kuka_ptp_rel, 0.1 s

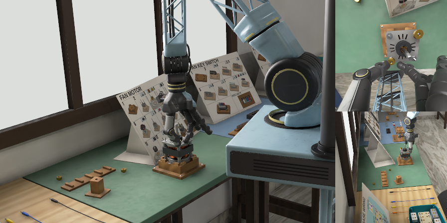R joints 2 35 -29 128 37 27 51, 496 -224 935, -2 1 -100, -38 -92 0, 17, tips 0 -14 176, 30 119 162, 0 26 178, -30 115 165. Torso joints 580. Base. Camera -184 1257 1524, 42 -86 -29, -90 -42 -6

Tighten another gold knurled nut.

GRIP(1.3)
SET_index({index_x 0.0, index_y -2.9, index_z 2.1})
SET_ring({ring_x 0.0, ring_y -1.9, ring_z 1.4})
